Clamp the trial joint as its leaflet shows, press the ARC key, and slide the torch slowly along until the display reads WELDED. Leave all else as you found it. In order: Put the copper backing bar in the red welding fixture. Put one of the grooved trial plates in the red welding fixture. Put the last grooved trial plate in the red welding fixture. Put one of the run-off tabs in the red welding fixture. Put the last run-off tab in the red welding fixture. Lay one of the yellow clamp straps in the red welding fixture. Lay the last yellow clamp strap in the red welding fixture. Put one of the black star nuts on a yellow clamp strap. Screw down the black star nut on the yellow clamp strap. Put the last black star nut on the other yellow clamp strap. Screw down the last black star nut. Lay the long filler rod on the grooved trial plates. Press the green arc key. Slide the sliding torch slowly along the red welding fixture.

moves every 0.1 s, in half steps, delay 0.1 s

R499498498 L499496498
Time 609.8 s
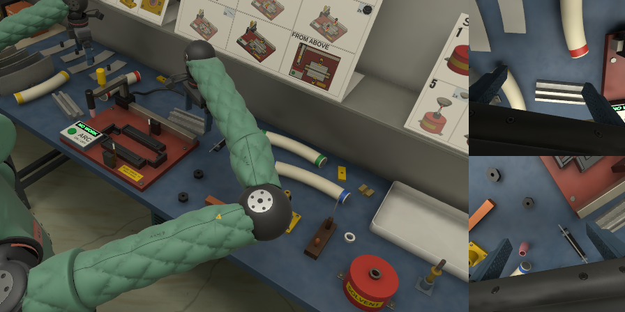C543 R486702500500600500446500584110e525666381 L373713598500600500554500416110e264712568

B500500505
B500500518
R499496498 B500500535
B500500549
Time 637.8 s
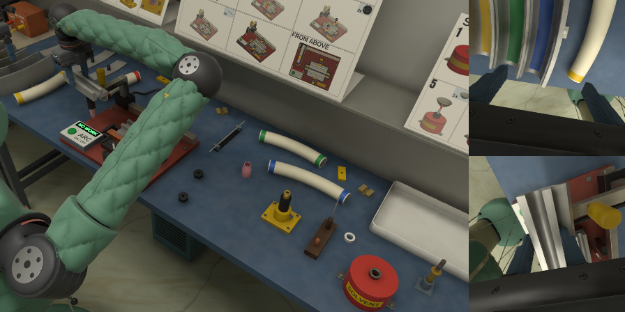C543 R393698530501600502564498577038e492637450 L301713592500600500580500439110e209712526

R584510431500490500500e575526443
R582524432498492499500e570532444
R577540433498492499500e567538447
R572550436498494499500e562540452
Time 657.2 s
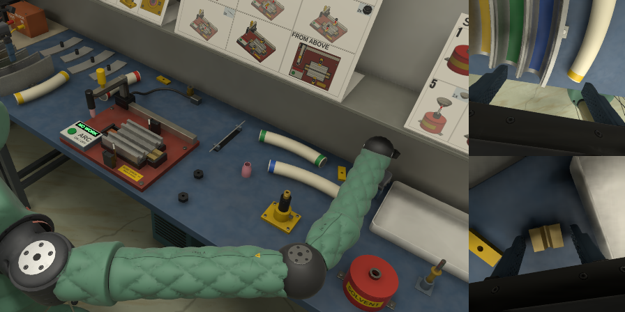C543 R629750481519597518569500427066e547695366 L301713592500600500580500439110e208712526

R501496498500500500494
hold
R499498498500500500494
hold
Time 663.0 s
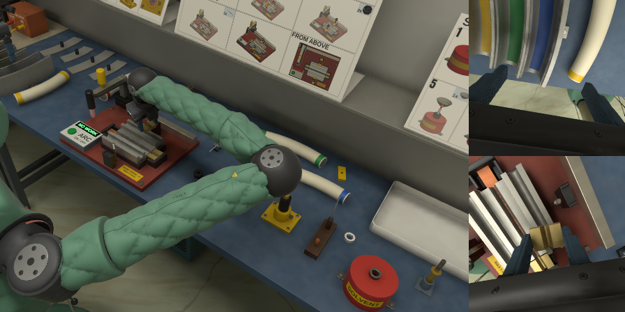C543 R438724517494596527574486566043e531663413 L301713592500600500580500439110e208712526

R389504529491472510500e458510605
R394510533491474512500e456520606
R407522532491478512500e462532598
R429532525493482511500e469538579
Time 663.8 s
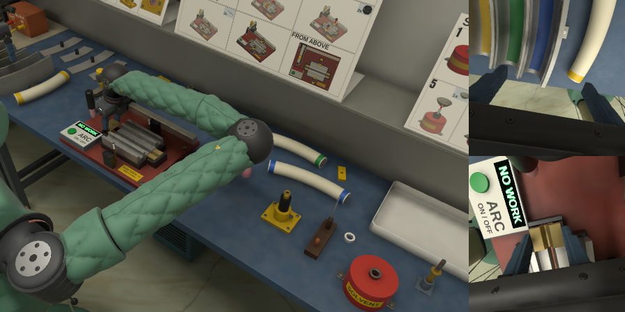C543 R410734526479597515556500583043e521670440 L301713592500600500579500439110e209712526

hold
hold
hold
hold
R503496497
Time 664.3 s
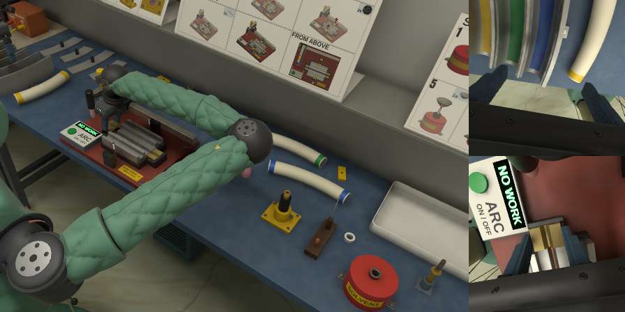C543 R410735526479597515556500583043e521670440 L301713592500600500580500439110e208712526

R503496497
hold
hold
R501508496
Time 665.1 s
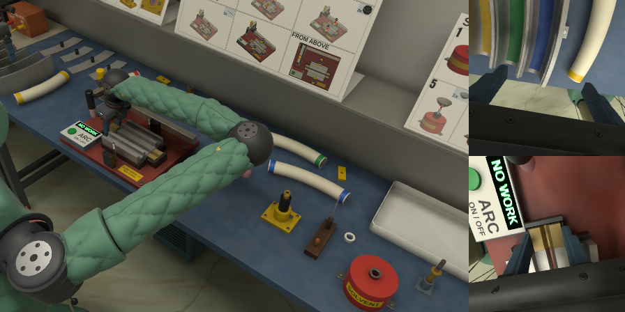C543 R411739526479597515556500583043e522673440 L301713592500600500579500439110e208712526

hold
hold
R499498498500500500510
hold
hold
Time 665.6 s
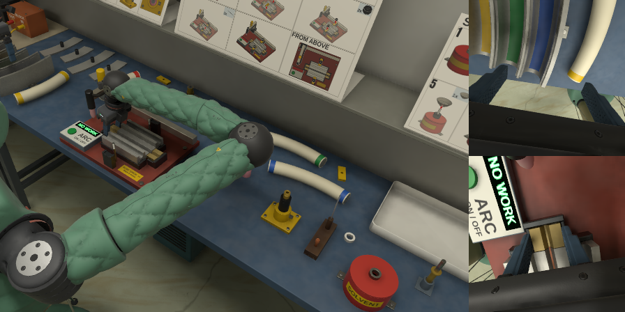C543 R411740526479597514556500583053e522673441 L301713592500600500579500439110e208712526

hold
hold
hold
R501470496
R504440499501496498500
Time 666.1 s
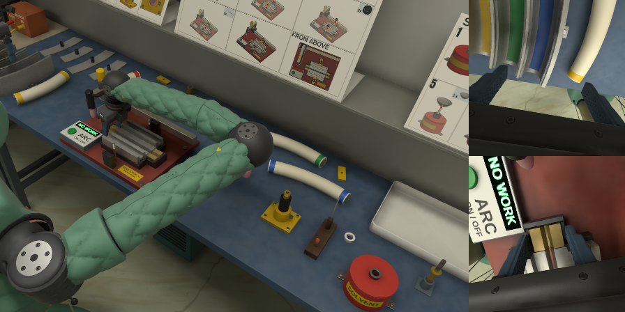C543 R411736526479597514556500583053e521673440 L301713592500600500579500439110e208712526

R514418508504488493500e488462497
R522412518507478487500e484458500
R528416528510472484500e483462502
R532428535509470482500
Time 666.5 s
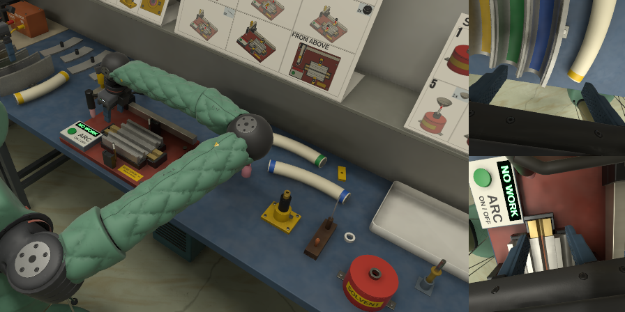C543 R415721530485597516544492590053e519664438 L301713592500600500580500439110e208712526

R534432546507468479500
R534430558506466479533
R531434572504468478500
R530440582504468476500e450474551
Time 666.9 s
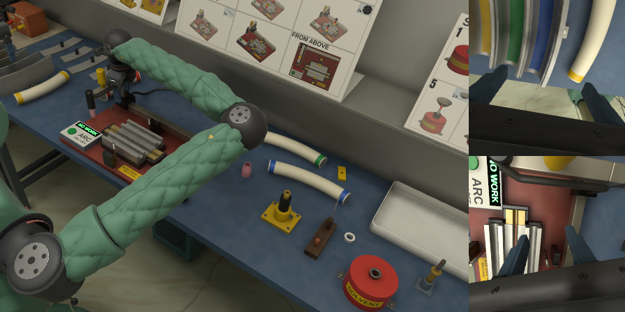C543 R422708542495598517520484597055e514658443 L301713592500600500580500439110e208712526

R528458592505468474500e442476557
R525478595505470474500
R522502597507472473500
R520522592509474471500
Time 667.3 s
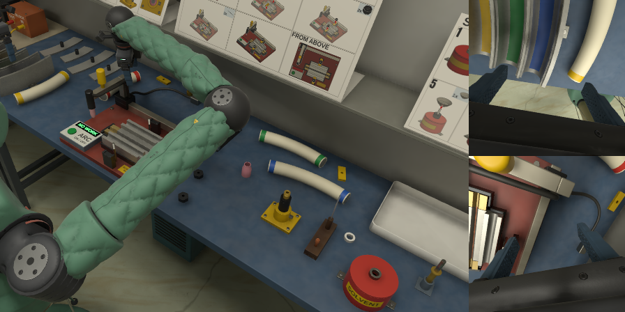C543 R427703565510597521492480598086e503654453 L301713592500600500579500439110e209712526

R519540587509474471500
R515552586512474470500
R515562585512474470500
R516566583509474471500
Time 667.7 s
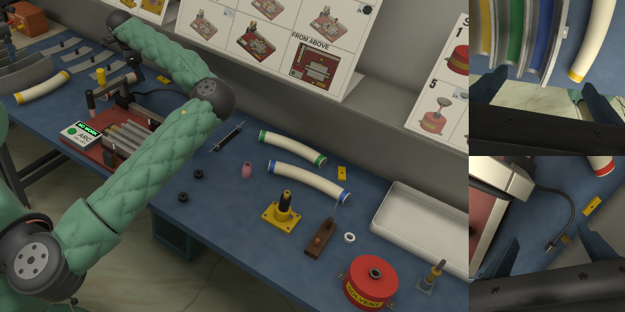C543 R430713581524593529472478593086e495657463 L301713592500600500579500439110e209712526

R516570583508474471500e450532557
R518572583508472471500e450536557
R518570583505470472500e450544557
R521566586500470475500e450552557
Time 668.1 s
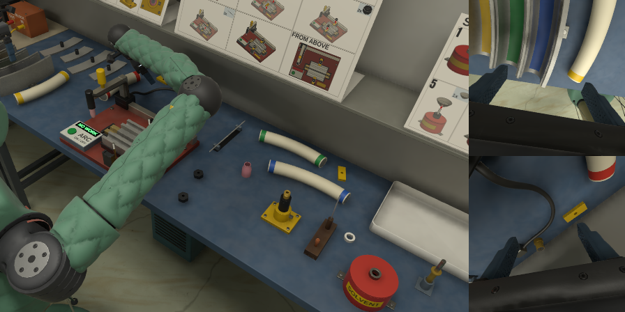C543 R434728599535586538450483585086e486663473 L301713592500600500579500439110e208712526

R525558589495468478500
R528548590492466483500
R530536582488468491500
R531524572487470495500
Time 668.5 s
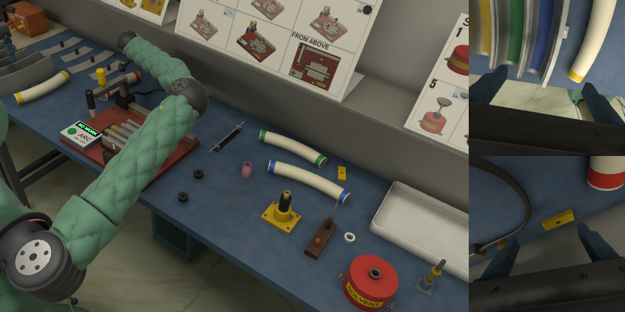C543 R441739620535585540428497570086e477673483 L301713592500600500579500439110e208712526

R524518552490476497500
R516518535492482500500
R508510517
hold
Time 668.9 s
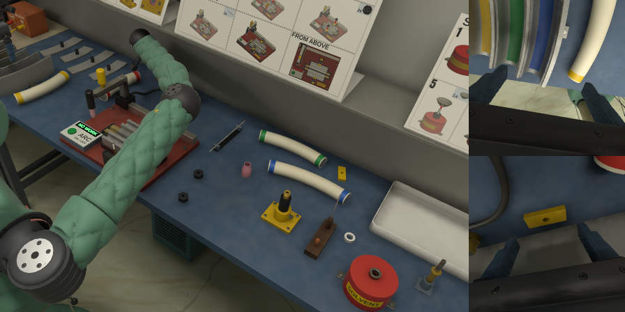C543 R443742627531587539421500562086e473680487 L301713592500600500579500439110e208712526

hold
hold
hold
hold
R501512498
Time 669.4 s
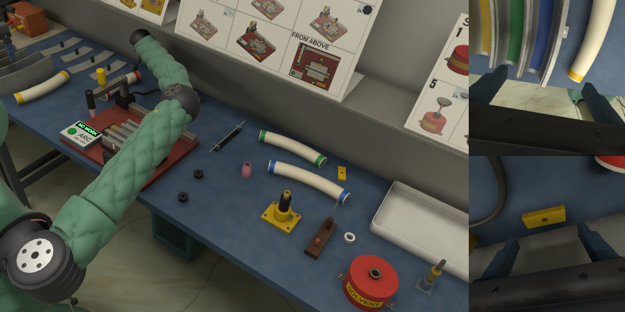C543 R443742627531587539421500562086e473680487 L301713592500600500580500439110e208712526

R501526498
R501534498
R501528498
R501516496
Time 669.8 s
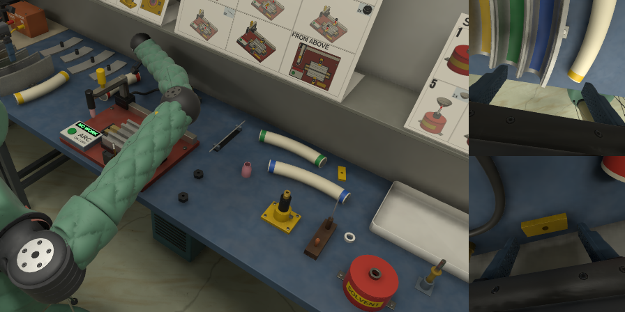C543 R443748627531587539421500562086e473683488 L301713592500600500579500439110e208712526

hold
hold
R499496498500500500494
hold
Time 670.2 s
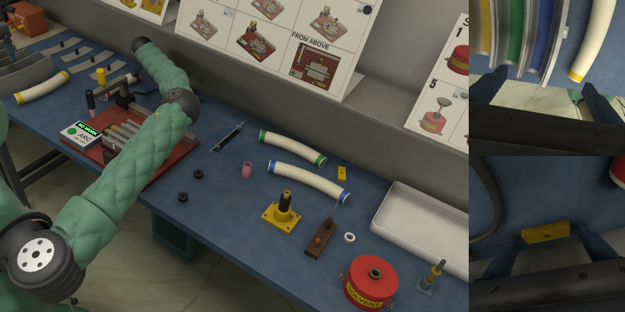C543 R443750627531587539421500562086e474684488 L301713592500600500579500439110e208712526

R501498498500500500494
R501498496500500500494
R501496496
R501496496500500500494
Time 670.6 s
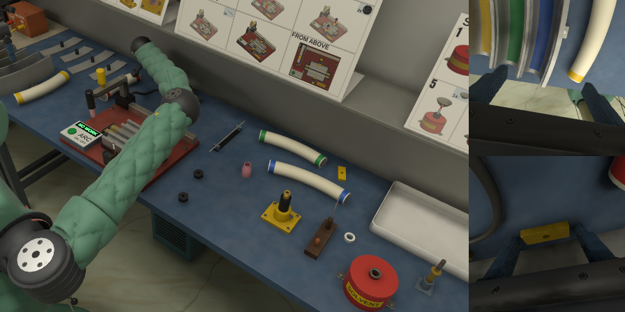C543 R443750627531587539421500562074e473684488 L301713592500600500579500439110e208712526

R501496496500500500494
hold
R501496498502500501494
hold
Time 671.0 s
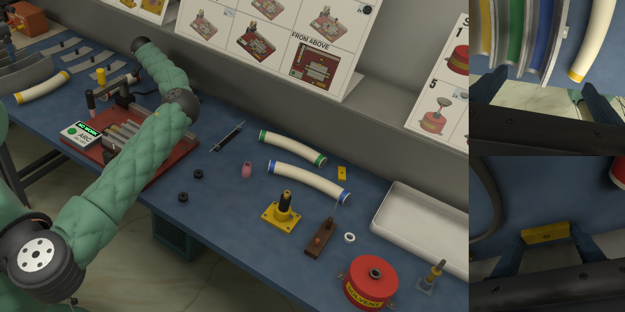C543 R443750627531587539421500562064e474684488 L301713592500600500579500439110e208712526

R501496496500500500494
hold
R499496498500500500494
hold
hold
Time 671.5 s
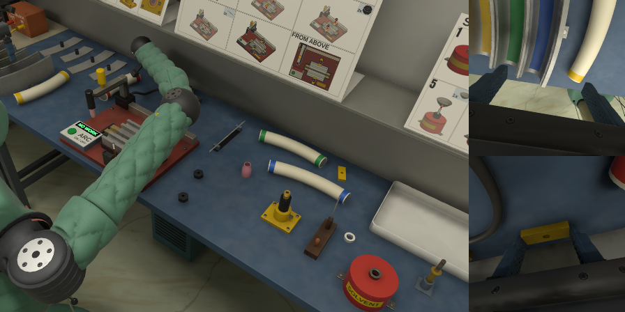C543 R443750627531587539421500562064e473684488 L301713592500600500579500439110e208712526

R501496496
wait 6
R499494496
hold
hold
hold
R499482496
R497466489500502500500
R488454468502510499500
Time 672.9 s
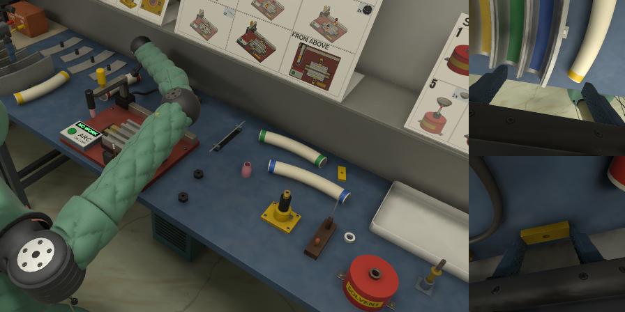C543 R443747626531587539422500562064e474682487 L301713592500600500579500439110e208712526

R480450443507520498500
R473446421509530496500
R476446407507536498500
R480446402506538502500
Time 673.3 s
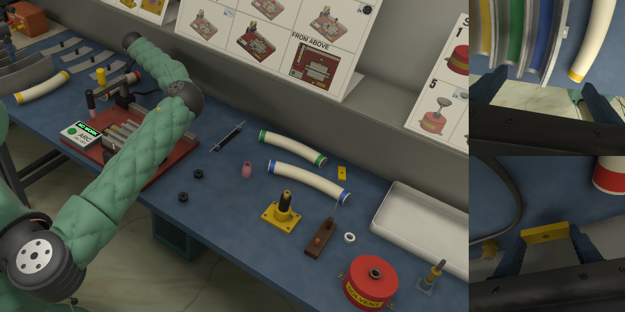C543 R438737612540584537435498576064e478670481 L301713592500600500579500439110e208712526

R488442402503538503500
R495440406501538504500
R501436407500540506500
R507436409500540508500e511462474
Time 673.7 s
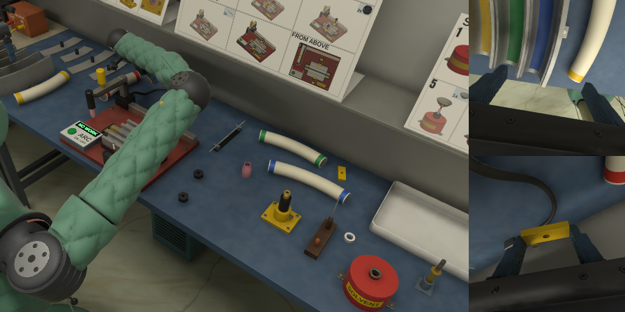C543 R436727595546584529455495589064e482659474 L301713592500600500579500439110e208712526

R513438410497540510500e511464472
R516442413496540509500
R520448416494540507500
R520454416495540505500
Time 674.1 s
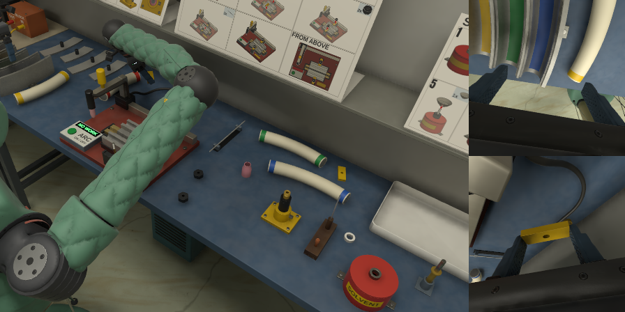C543 R439714575547587512485494599064e487650465 L301713592500600500580500439110e209712526

R522464415495540505500
R523476413495540505500
R523490411495540503500e512472470
R520506408494540500500e500458467
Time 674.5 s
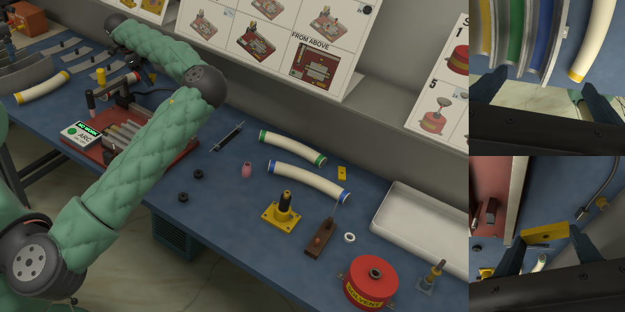C543 R443710560546589499510497599064e493645457 L301713592500600500580500439110e208712526

R516514407494540498500e505470472
R508524407494540498500e506480479
R505530410497540497500e491466479
R495528416497538497500e483466485
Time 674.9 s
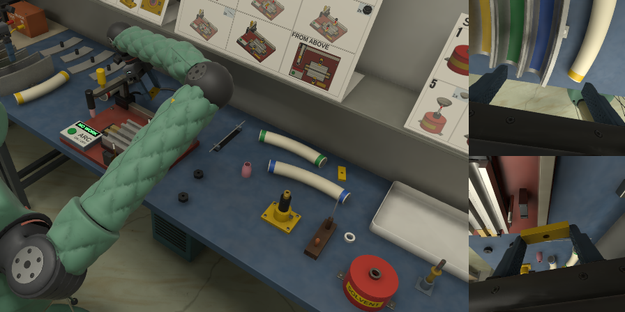C543 R446714541544588483537500593064e494636448 L301713592500600500580500439110e208712526

R487526424497536497500
R488528449497524497500
R494532474499512498500
R498522491
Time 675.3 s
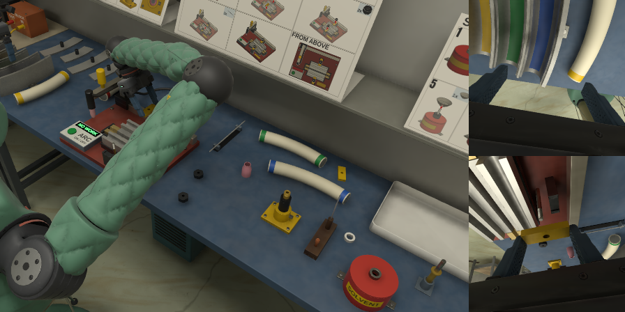C543 R444720528542586472555500583064e493634447 L301713592500600500580500439110e208712526

R499506496500502500500
hold
hold
R501506496
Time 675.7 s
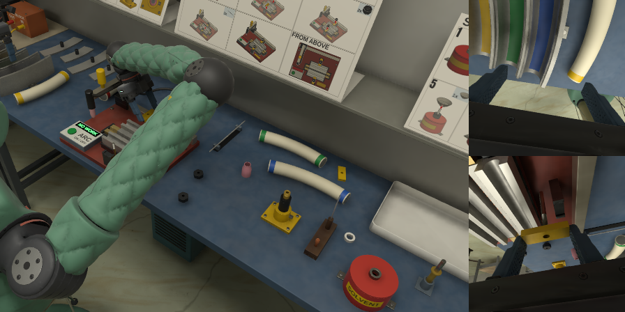C543 R443723528542586472556500583064e493634447 L301713592500600500579500439110e208712526

R502516499
R502522499
R501520498
R499522498
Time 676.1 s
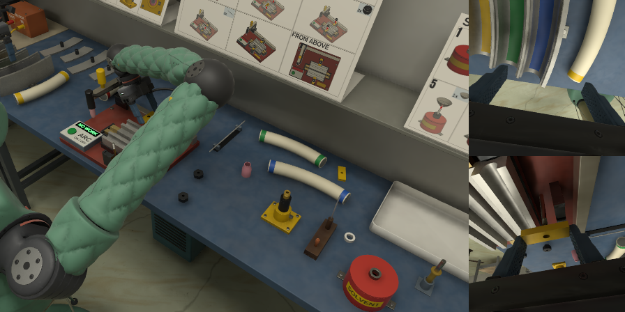C543 R444726528542586471556500583064e494637449 L301713592500600500579500439110e209712526

R499520498e495514517
R499520498e495514517
R499516498e498516516
R499512498e498514514
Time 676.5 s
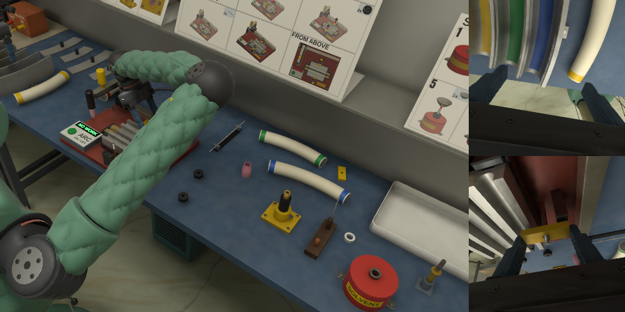C543 R444730528542586472556500583064e494638450 L301712592500600500579500439110e209712526

Re499514512
R499512498501500504500
hold
hold
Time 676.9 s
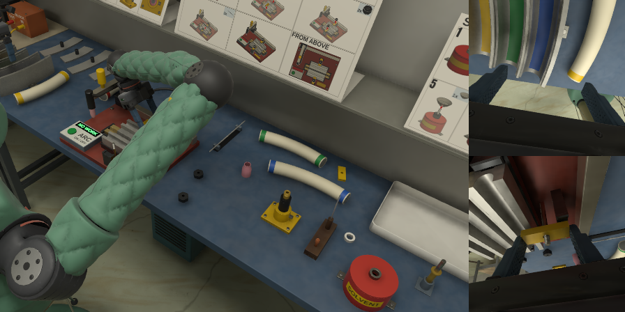C543 R444731528542586472556500583064e494638450 L301713592500600500579500439110e209712526

R499502498
R499492498
R499490498
R499492498
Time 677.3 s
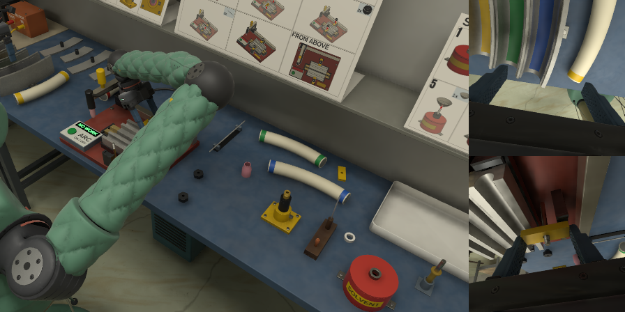C543 R444730528541587472556500583064e494638449 L301713593500600500580500439110e209712526

R497498497
R499504498
R499508498
R499512498
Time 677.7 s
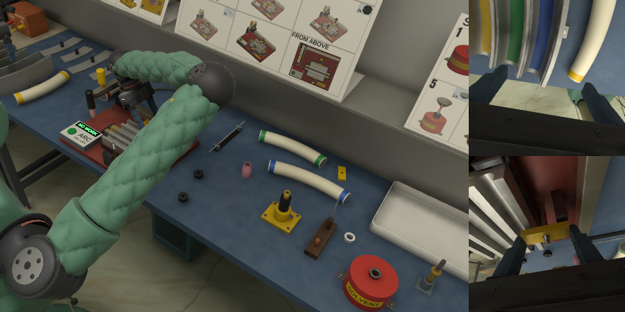C543 R444731528541587472556500583064e494638449 L301712592500600500579500439110e208712526

hold
hold
R499504498
R499498498
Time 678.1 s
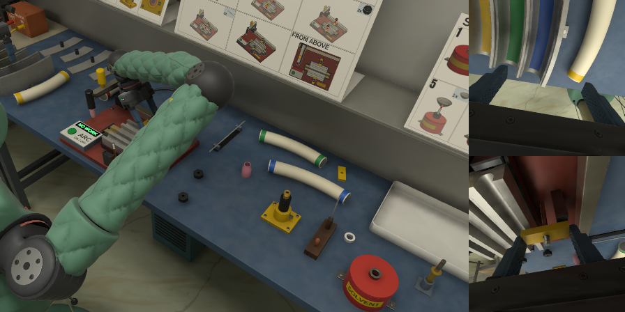C543 R444731528542586472556500583064e494638450 L301713592500600500579500439110e209712526

R497498497
R496498499
hold
R496500499
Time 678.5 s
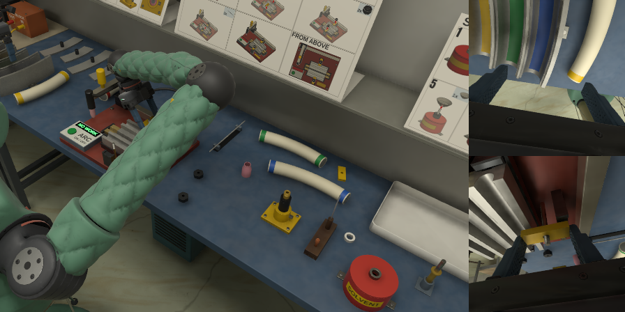C543 R444731528541586472556500583064e494638450 L301713592500600500579500439110e209712526

R496502499
R496506499
R497508497
R499512498
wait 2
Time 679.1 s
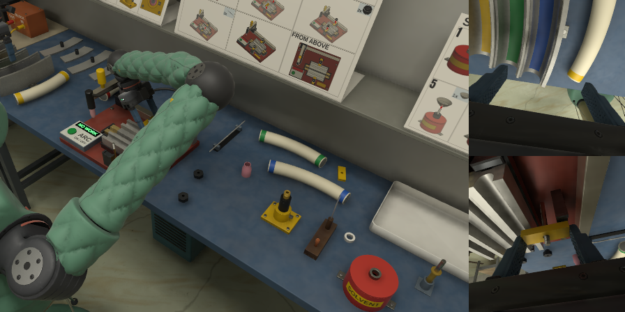C543 R444731528542586472556500583064e494638450 L301713592500600500580500439110e209712526

R499506498
R497500497
R496494499e494500507
R496488499
R496486499
